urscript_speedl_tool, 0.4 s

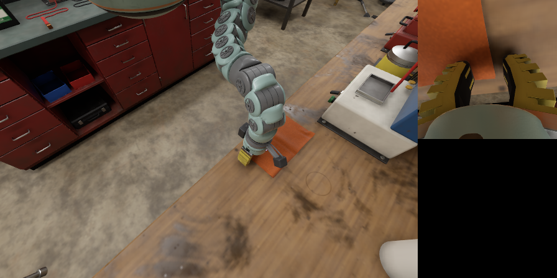R 135 504 255, 2 100 3, -74 3 -67, 37. Camera 522, 0 85 52, 100 0 0

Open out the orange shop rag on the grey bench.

speedl(in_tool([-0.001, 0.001, 0.016, 0.02, 0.00, 0.00]), a=5)
rq_move(155)
